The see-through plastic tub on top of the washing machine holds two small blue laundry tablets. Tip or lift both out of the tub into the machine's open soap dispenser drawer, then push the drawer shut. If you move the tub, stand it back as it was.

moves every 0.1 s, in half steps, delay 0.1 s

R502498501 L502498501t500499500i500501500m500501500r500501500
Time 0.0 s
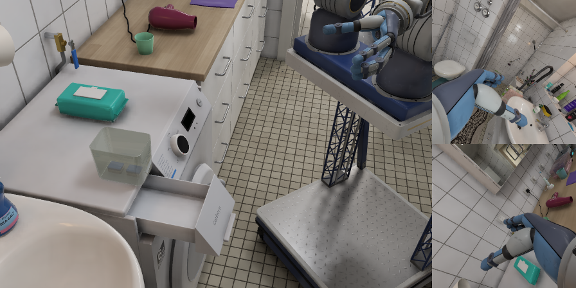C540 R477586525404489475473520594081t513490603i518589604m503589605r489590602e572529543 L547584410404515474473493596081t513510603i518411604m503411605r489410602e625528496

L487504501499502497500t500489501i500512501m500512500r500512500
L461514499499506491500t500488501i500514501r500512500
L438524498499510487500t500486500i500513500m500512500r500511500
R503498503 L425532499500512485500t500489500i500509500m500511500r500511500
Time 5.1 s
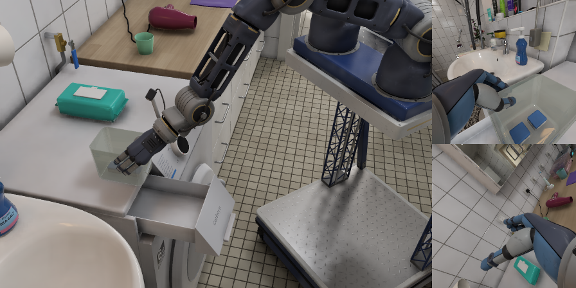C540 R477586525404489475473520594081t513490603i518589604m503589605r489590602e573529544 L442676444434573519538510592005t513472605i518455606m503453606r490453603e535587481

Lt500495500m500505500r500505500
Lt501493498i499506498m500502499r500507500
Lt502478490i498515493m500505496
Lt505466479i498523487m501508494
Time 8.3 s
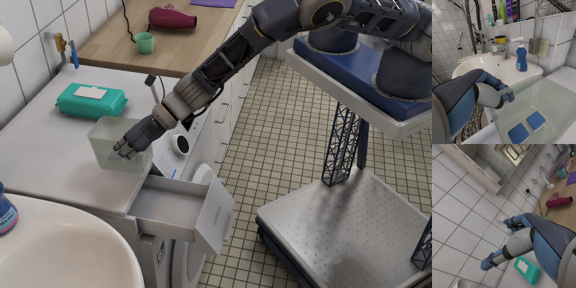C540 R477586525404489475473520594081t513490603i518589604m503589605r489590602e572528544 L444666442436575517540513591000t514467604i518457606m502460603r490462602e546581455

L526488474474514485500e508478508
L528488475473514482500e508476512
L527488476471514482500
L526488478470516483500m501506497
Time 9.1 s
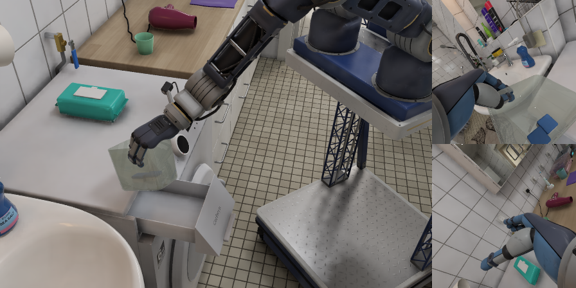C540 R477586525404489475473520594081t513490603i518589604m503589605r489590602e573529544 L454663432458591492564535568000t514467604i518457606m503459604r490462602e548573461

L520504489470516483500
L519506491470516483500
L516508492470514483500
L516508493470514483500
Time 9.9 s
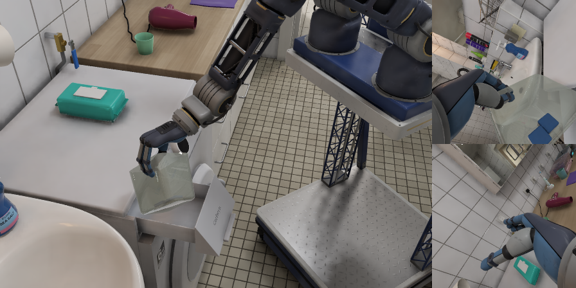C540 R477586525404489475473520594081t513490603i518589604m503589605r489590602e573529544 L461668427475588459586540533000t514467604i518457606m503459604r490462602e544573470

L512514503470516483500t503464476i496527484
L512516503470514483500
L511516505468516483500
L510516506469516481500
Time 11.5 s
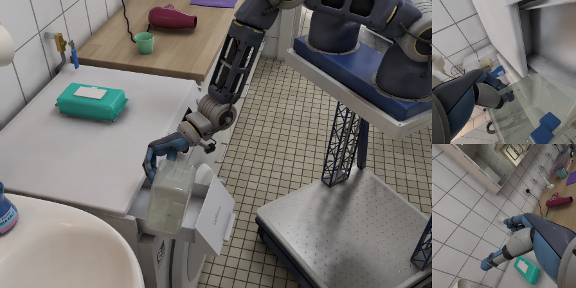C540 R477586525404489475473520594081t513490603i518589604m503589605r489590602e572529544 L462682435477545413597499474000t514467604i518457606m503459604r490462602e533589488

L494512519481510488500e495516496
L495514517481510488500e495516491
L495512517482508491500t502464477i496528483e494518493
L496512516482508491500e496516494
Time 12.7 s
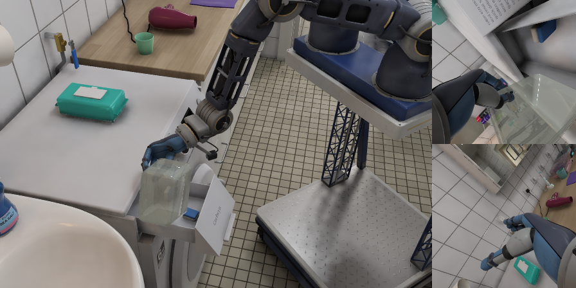C540 R477586525404489475473520594081t513490603i518589604m503589605r489590602e572529544 L460687440472530409592482466000t514467604i518457606m503459604r490462602e532594487

L510476476526486515500
L513476475528484516500
L513474473528484516500
L513474473530484517500r500503498
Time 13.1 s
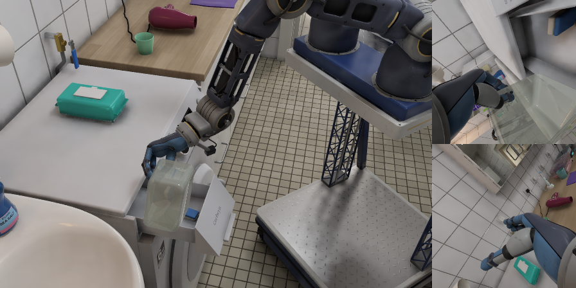C540 R477586525404489475473520594081t513490603i518589604m503589605r489590602e572528544 L462683435478545413597498475000t514467604i518457606m503459604r490462602e535587479

L513474473530484517500
L514474477530484517500
L511474479529484518500
L508474482529484518500
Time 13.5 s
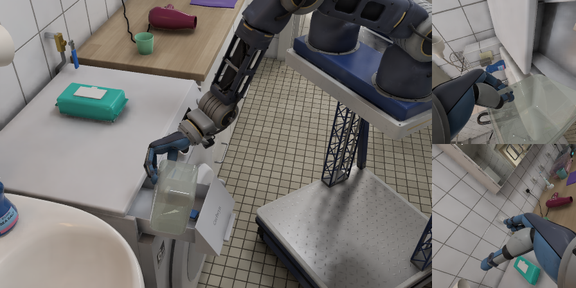C540 R477586525404489475473520594081t513490603i518589604m503589605r489590602e572528544 L464678430481561423598515488000t513467604i518457606m503459604r489462602e539581471

L504476484530484517500
L501476487530484517500
L497476490530484517500
L496476494529486518500t501465477r502504498e520488467
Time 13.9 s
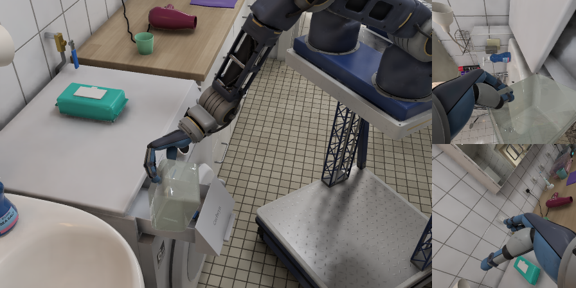C540 R477586525404489475473520594081t513490603i518589604m503589605r489590602e572528544 L464673428481576438595529507000t513467604i518457606m503459604r489462602e543577465

L496476494529484518500e519490469
L496480494530484517500
L493480497527484518500
L493480497527484518500
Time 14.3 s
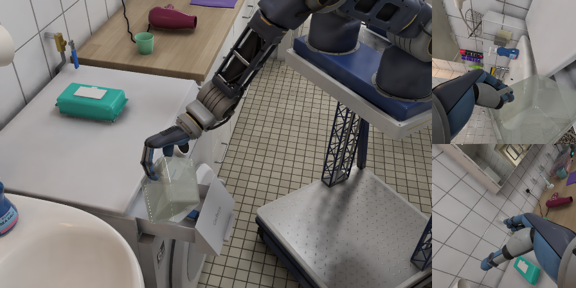C540 R477586525404489475473520594081t513490603i518589604m503589605r489590602e572529544 L463670427478584451590537523000t513467604i518457606m503459604r490461602e547575459

L491480501529484518500
L491480501529484518500
L490482503529484518500
L490484504529484518500
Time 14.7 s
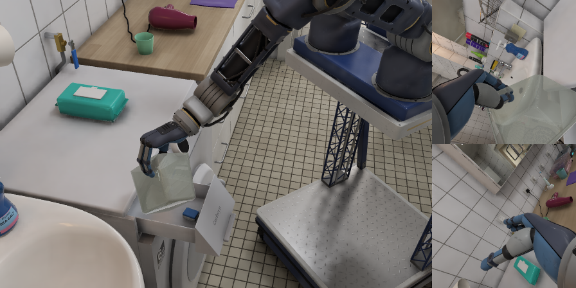C540 R477586525404489475473520594081t513490603i518589604m503589605r489590602e572529544 L460667428471590467581541542000t513467604i518457606m503459604r490461602e550574456

L488486508529484518500
L486486507527484518500
L485486509527484518500
L485488511529484518500e507510479
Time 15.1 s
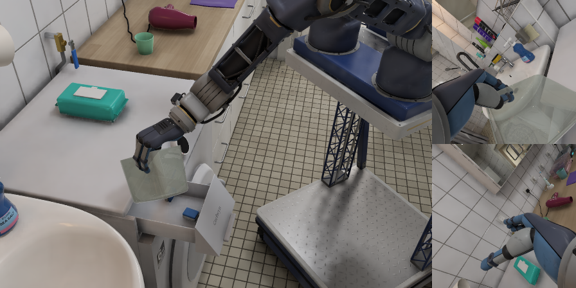C540 R477586525404489475473520594081t513490603i518589604m503589605r489590602e572529544 L457664430462591482569540560000t513467604i518457606m503459604r490461602e551575453

L484494513529484518500
L483500515529484518500
L483506519529484518500
L482510518529484518500
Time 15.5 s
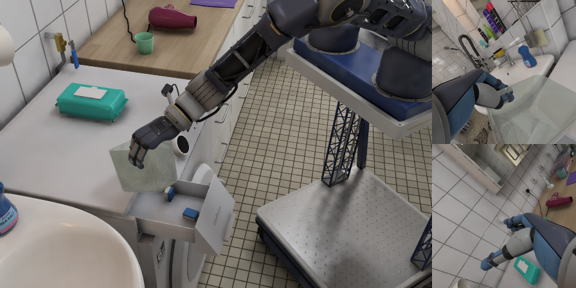C540 R477586525404489475473520594081t513490603i518589604m503589605r489590602e572528543 L452664433452588497556534575000t513467604i518457606m503459604r490461602e551578449

L481516520529484518500
L479518524528484520500
L476518527527484520500
L475520529527484518500
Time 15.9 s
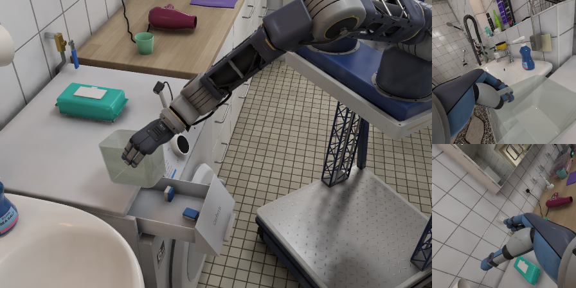C540 R477586525404489475473520594081t513490603i518589604m503589605r489590602e572528544 L447668438440579508542523588000t513467604i518457606m503459604r490461602e549586446

L477520529527484518500
L480518527524486516500
L487520516513492510500
L497522507e493530495
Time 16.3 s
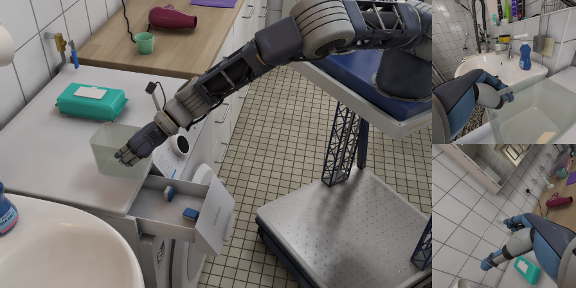C540 R477586525404489475473520594081t513490603i518589604m503589605r489590602e572528544 L442673443431571514532512594000t513467604i518457606m503459604r490461602e546594446

L502520501
L503514499
L502508501
L502504501
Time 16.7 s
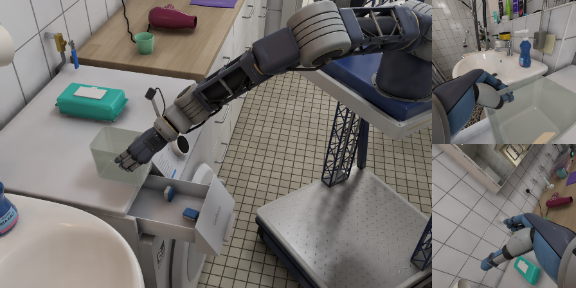C540 R477586525404489475473520594081t513490603i518589604m503589605r489590602e573529544 L442676444431571514532512594000t513467604i518457606m503459604r490461602e546597445

hold
Lt503465478i496528482m501507496r500504498
hold
hold
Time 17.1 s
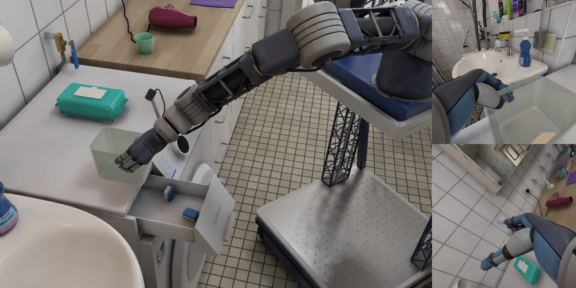C540 R477586525404489475473520594081t513490603i518589604m503589605r489590602e572529544 L442677444431571514532512594000t513467604i518458606m504459604r489461602e546597445

Lt500480491i498515493m500504498r501502499
Lt499500500i500500501m499500500r501500500
Lt500502500i500498500m500498500r500498500
Lt500503500i500494501m500496500r500495500
Lt500509499i500488500m500488500r500485500
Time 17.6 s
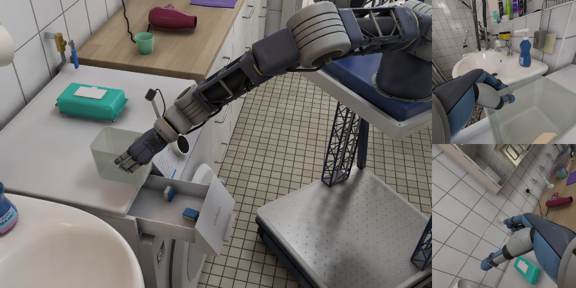C540 R477586525404489475473520594081t513490603i518589604m503589605r489590602e572529544 L442677444431571514532512594001t513470604i518456606m503457604r490459602e546597445

Lt499513500i500482498m500486501r500481501
Lt500508500i500488498r500488500
Lt500502500i500495499
Lt500499500
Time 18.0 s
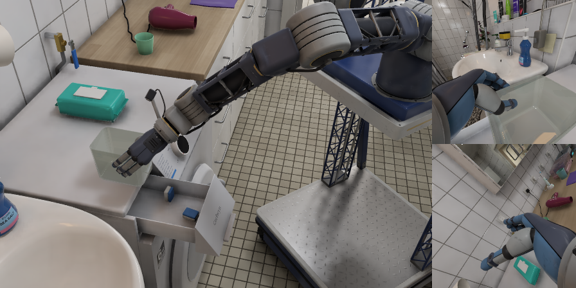C540 R477586525404489475473520594081t513490603i518589604m503589605r489590602e573529544 L442677444431571514532512594026t513480604i518441605m503444605r490442603e546597445

hold
L506484500
L516462498
L528440496
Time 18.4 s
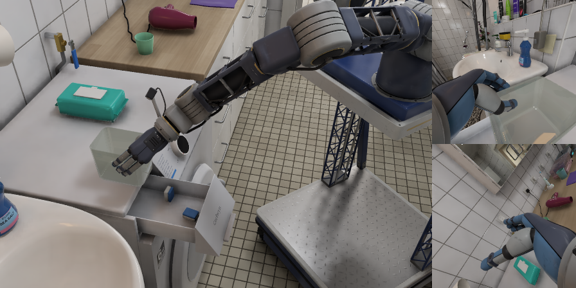C540 R477586525404489475473520594081t513490603i518589604m503589605r489590602e573529544 L444673443431571514532512594025t513479604i518442605m503443605r490442602e547594445

L537428494
L556434491502500501500
L579456487504500500500e559442468
L596486483504498500500e563462457
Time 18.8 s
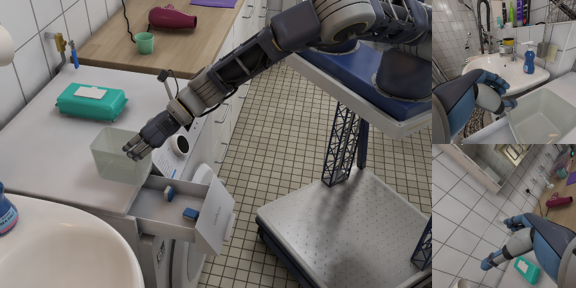C540 R477586525404489475473520594081t513490603i518589604m503589605r489590602e572529544 L455661441431571515531511594025t513479604i518442605m503443605r490442602e557580441

L601512481504498500500
L600528483506498502500
L598532482506500502500
L597536484506500500500
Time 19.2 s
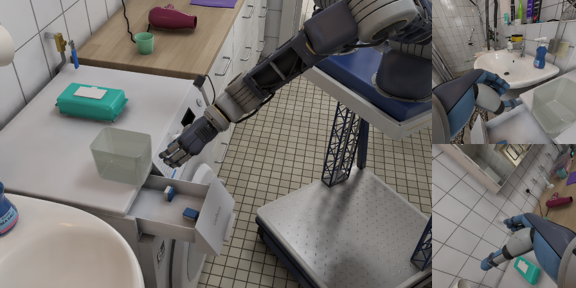C540 R477586525404489475473520594081t513490603i518589604m503589605r489590602e573529544 L476666437430569517530508595025t513479604i518442605m503443605r490442602e569578431

L597538484504498500500
L594544482504498500500
L589552483504498500500e550540451
L584564485506498500500e547554450
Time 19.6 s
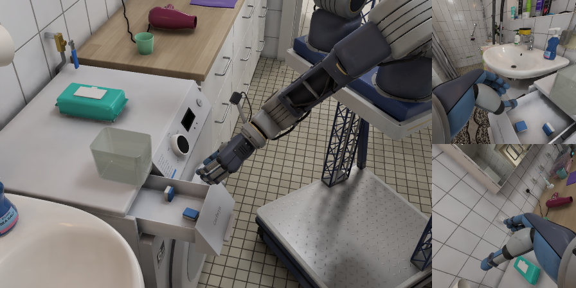C540 R477586525404489475473520594081t513490603i518589604m503589605r489590602e573529544 L496675433430569518529504596025t513479604i518442605m503443605r490442602e579582421

L574572487e538566455
L563580489504500502500
L551588491506500502500
L535590493504498502500
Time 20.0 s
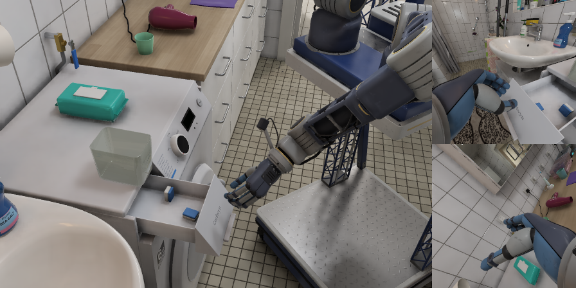C540 R477586525404489475473520594081t513490603i518589604m503589605r489590602e572529544 L509692430429567520528501596025t513479604i518442605m503443605r490442602e586598412

L516586498503498499500
L498572504
L486556507
L485536505
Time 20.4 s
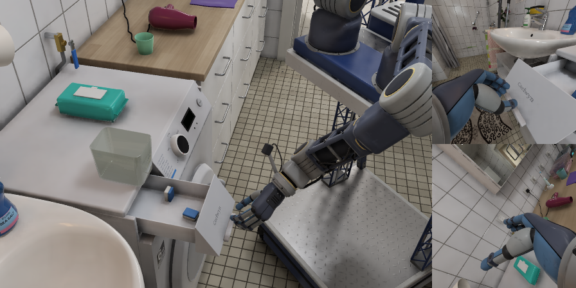C540 R477586525404489475473520594081t513490603i518589604m503589605r489590602e572529544 L510708430429568521528500596025t513479604i518442605m503443605r490442602e584613411

L490514503
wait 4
L501498503
hold
hold
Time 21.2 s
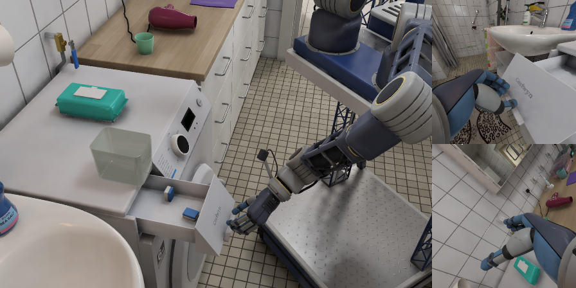C540 R477586525404489475473520594081t513490603i518589604m503589605r489590602e572529544 L509711430429568520528500596025t513479604i518442605m503443605r490442602e583615412

hold
L482498506
L466498510
L458498513
L457498510
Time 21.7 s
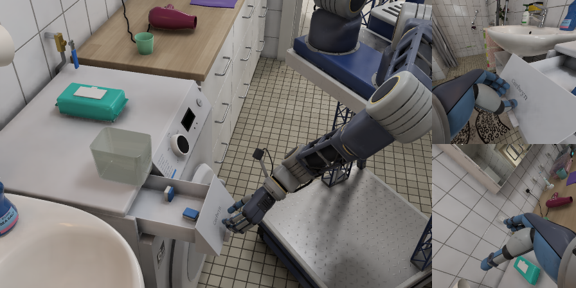C540 R477586525404489475473520594081t513490603i518589604m503589605r489590602e572529544 L504711432429568521528500596025t513479604i518442605m503443605r490442602e578616414

L449498514
L439498518
L426498522e455516525
L417498522i500500501e448514531
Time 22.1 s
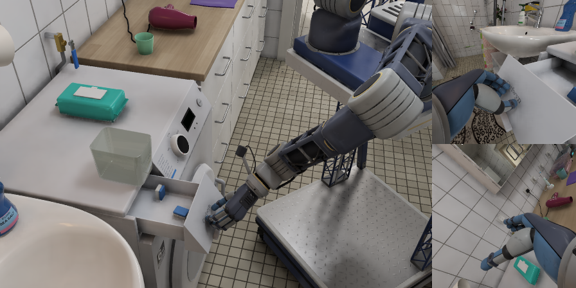C540 R477586525404489475473520594081t513490603i518589604m503589605r489590602e572529544 L492710435429568520527500596025t513479604i518442605m503443605r490442602e570617418

L415498523
L415498523
L423498520
L432498518
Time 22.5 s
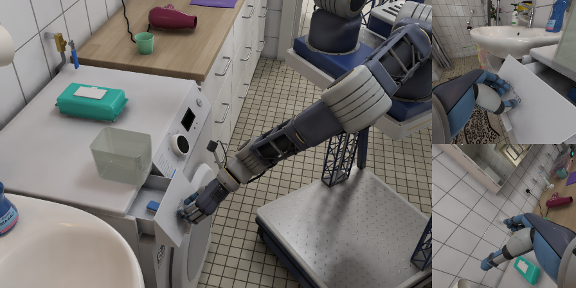C540 R477586525404489475473520594081t513490603i518589604m503589605r489590602e572529544 L474710439429568520527500596024t513479604i518442606m503443605r490442602e559619427

L444498516
L455498514
L468498510
L477498508
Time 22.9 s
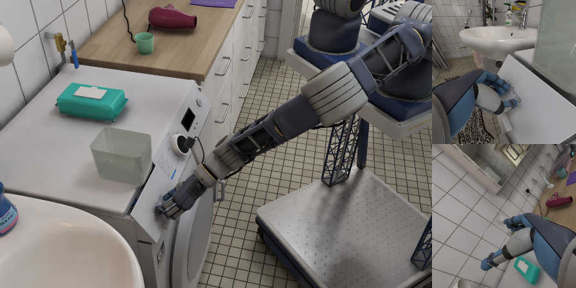C540 R477586525404489475473520594081t513490603i518589604m503589605r489590602e573529544 L463710442429568520527500596025t513479604i518442606m503443605r490442602e553621433

L488496504
Li500499500
hold
Li501498500
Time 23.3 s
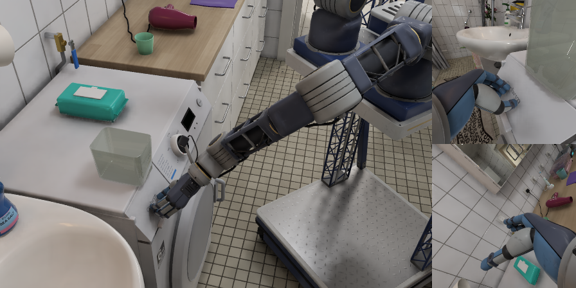C540 R477586525404489475473520594081t513490603i518589604m503589605r489590602e573529544 L461710443429568520527500596024t513479604i517444605m503443605r490442602e552621433

L501496503t500506500i501491500m500493500r500493500
L516484498t500518501i502476500m500482500r500484500
L536466491t500527500i502462496m500471500r500473500
L554452485t500525499i500476498m500476500r500477500e539452464
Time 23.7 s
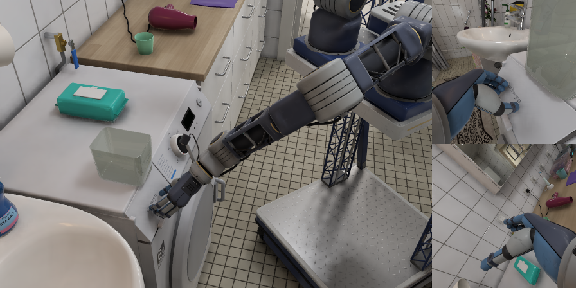C540 R477586525404489475473520594081t513490603i518589604m503589605r489590602e572529544 L464707442429568520527500596061t512496605i519420605m503425606r490426603e554617431

L560446486i499492499m500485499r500485499e546448461
L560446486i499501501r500493499
L555448488
L548458489
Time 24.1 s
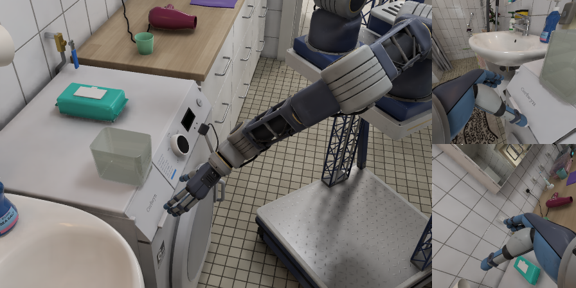C540 R477586525404489475473520594081t513490603i518589604m503589605r489590602e572529544 L476696439429568520527500596081t512511603i518410604m503410605r490410602e563606424

L536466491
L521480496
hold
hold
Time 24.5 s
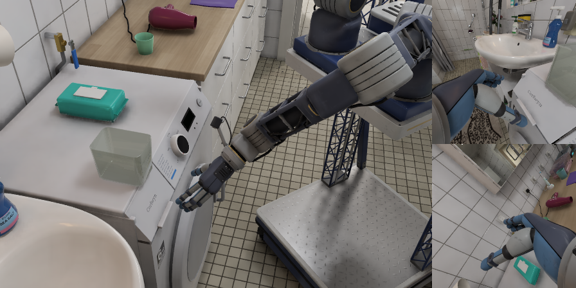C540 R477586525404489475473520594081t513490603i518589604m503589605r489590602e572529544 L481692437429568520528500596081t512511603i518410604m503410605r490410602e567601422

L502498501
hold
hold
hold
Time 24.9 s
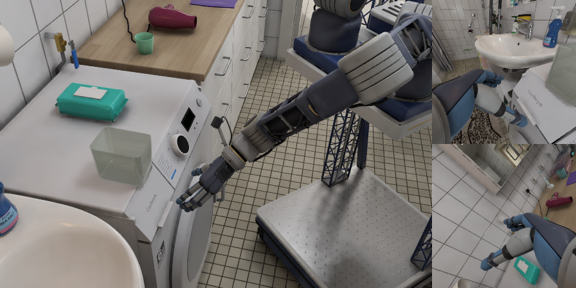C540 R477586525404489475473520594081t513490603i518589604m503589605r489590602e572529544 L481692437429568520528500596081t512511603i518410604m503410605r490410602e567601422

hold
hold
hold
hold
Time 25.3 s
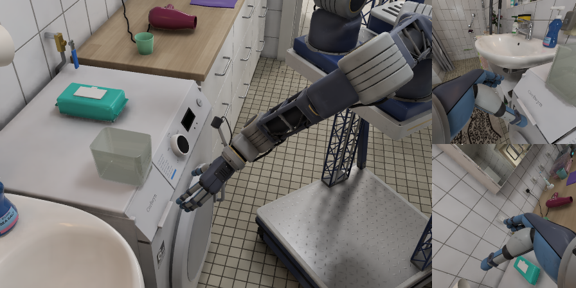C540 R477586525404489475473520594081t513490603i518589604m503589605r489590602e572529544 L481692437429568520528500596081t512511603i518410604m503410605r490410602e567601422

done
